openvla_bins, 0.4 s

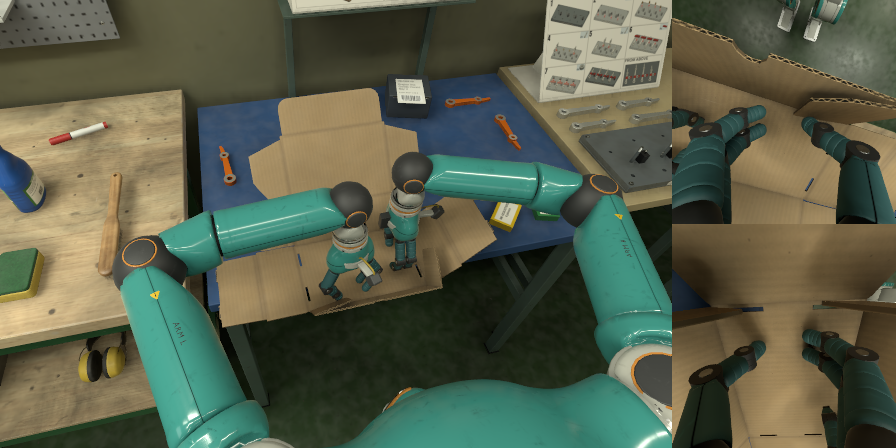R 125 59 904, -3 62 78, 26 76 -60, 40, tips 0 -29 146, 12 28 147, -12 28 147. L 29 125 827, 3 66 75, -87 39 -30, 39, tips 0 28 145, 12 -28 146, -12 -27 147. Base. Camera 1608, 3 -63 -78

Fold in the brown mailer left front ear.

128 128 128 128 128 128 89 128 128 128 128 128 128 128 128 128 130 130 128 128 128 130 77 128 128 128 128 128 128 128 128 128 128 128 128
